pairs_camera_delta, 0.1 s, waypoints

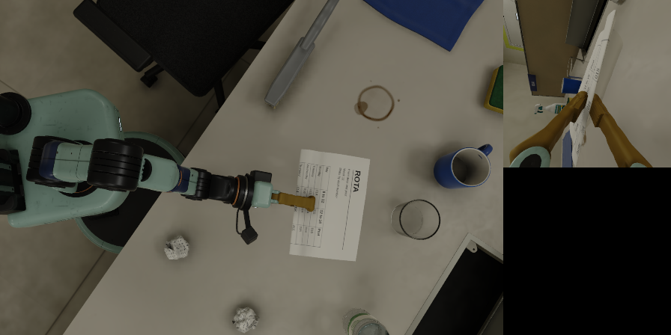R 110 71 911, 95 18 26, -28 6 96, 2. Camera 1000, -1 -11 -99

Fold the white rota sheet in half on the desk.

position x=-29 y=+0 z=+35 rotation rx=+1.5 ry=-10.2 rz=+1.1 grip=+4
